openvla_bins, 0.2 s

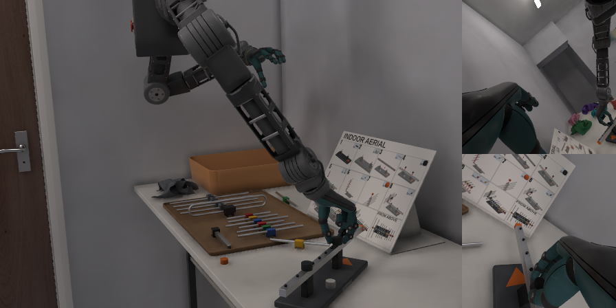R 258 204 1396, 4 98 20, 95 -10 30, 16, tips 15 30 124, 23 59 125, 6 63 126, -10 42 56. L 135 -277 1958, 37 80 -46, -31 58 75, 96, tips 15 12 123, 21 -106 124, 4 -106 125, -13 -107 122. Base. Camera 579, -4 -98 -20

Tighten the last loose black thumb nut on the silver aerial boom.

128 127 128 127 111 126 42 128 120 130 128 132 129 128 135 130 128 127 129 128 128 128 128 128 128 255 128 128 128 128 128 128 128 128 128 128 128 128 128 128 128
